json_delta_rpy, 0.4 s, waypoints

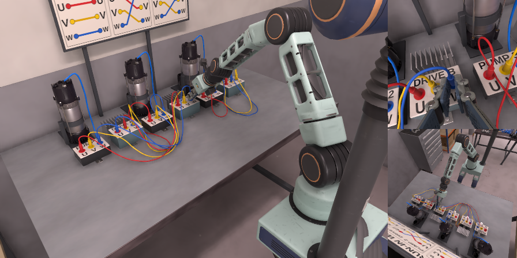R 734 -134 83, 71 -6 -70, -6 -100 2, 11. Base. Camera -204 596 715, 65 -51 -56, -63 -77 -4

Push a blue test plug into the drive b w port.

{"arm": {"position": {"x": 0.1, "y": 0.0, "z": 0.0}, "grip": 0.16}, "base": {"forward": 0.0, "left": 0.2, "turn_left": 0.0}}
